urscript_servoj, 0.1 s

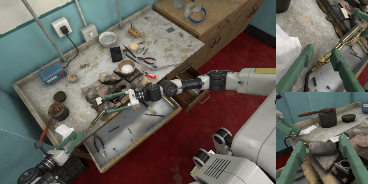R joints 102 -19 -67 54 -7 -11 -129, 735 393 58, 48 87 -10, 87 -48 -2, 71. L joints -33 116 46 46 -10 79 -83, 716 609 37, 40 -76 -51, -65 -63 43, 36. Torso joints 190. Camera 359 473 808, 38 -29 -88, -65 -76 -4
servoj([1.7884, -0.3335, -1.1756, 0.9369, -0.1302, -0.1914, -2.2599]) # right
rq_move(110) # right
servoj([-0.5806, 2.0282, 0.7973, 0.8012, -0.1727, 1.3790, -1.4484]) # left
rq_move(180) # left
set_torso([0.190])

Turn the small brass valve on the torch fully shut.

servoj([1.7847, -0.3177, -1.1744, 0.9681, -0.1340, -0.2060, -2.2566]) # right
servoj([-0.5706, 2.0331, 0.7896, 0.7851, -0.1735, 1.3947, -1.4439]) # left
